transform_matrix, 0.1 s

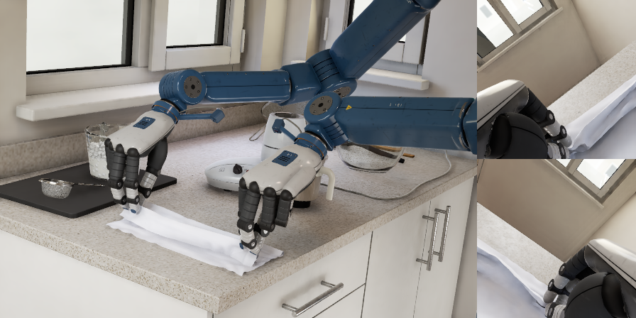R 537 -704 43, 14 0 -99, 99 -3 14, 0, tips 21 59 175, 33 76 177, 8 76 176, -15 61 79, -31 59 72. L 547 -398 45, 13 -7 -99, -98 12 -14, 0, tips 21 -57 178, 35 -71 178, 9 -73 179, -14 -61 79, -31 -59 72. Camera 1674 309 532, -81 -54 -24, -57 82 8
right matrix: 0.026 0.990 0.142 0.537 1.000 -0.027 0.001 -0.704 0.005 0.142 -0.990 0.043; gripper: 0.000; thumb: 0.021 0.059 0.175; index: 0.033 0.076 0.177; middle: 0.008 0.076 0.176; ring: -0.015 0.061 0.079; little: -0.031 0.059 0.072
left matrix: -0.124 -0.984 0.131 0.547 -0.991 0.116 -0.071 -0.398 0.055 -0.139 -0.989 0.045; gripper: 0.000; thumb: 0.021 -0.057 0.178; index: 0.035 -0.071 0.178; middle: 0.009 -0.073 0.179; ring: -0.014 -0.061 0.079; little: -0.031 -0.059 0.072

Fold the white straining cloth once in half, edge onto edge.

right matrix: 0.027 0.999 0.047 0.530 1.000 -0.027 -0.001 -0.705 0.001 0.047 -0.999 0.033; gripper: 0.001; thumb: 0.022 0.062 0.174; index: 0.032 0.073 0.176; ring: -0.015 0.061 0.080; little: -0.030 0.059 0.072
left matrix: -0.103 -0.994 0.042 0.539 -0.994 0.102 -0.035 -0.398 0.030 -0.045 -0.999 0.034; thumb: 0.022 -0.071 0.174; index: 0.032 -0.066 0.177; middle: 0.008 -0.067 0.176; ring: -0.014 -0.061 0.080
